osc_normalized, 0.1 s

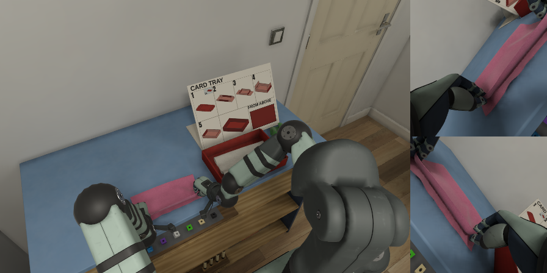R 534 -59 23, 28 4 -96, 95 15 28, 0, tips 13 35 104, 18 46 106, 3 43 105, -11 44 102. L 536 155 22, 28 -3 -96, -96 9 -28, 0, tips 11 -37 104, 18 -45 106, 3 -43 106, -11 -42 102. Base. Camera 8 190 911, 63 -33 -71, -46 -89 0

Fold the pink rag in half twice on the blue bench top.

[-0.005, -0.002, 0.000, -0.005, 0.011, 0.000, 0.92, 0.001, -0.008, 0.001, -0.001, 0.007, -0.001, 0.000, 0.007, 0.000, 0.000, 0.010, -0.001, -0.008, 0.000, 0.003, 0.004, 0.013, 0.001, 1.00, 0.003, 0.008, 0.000, 0.000, -0.011, -0.001, 0.003, -0.008, -0.002, 0.000, -0.011, 0.006, 0.000, 0.000, 0.000]
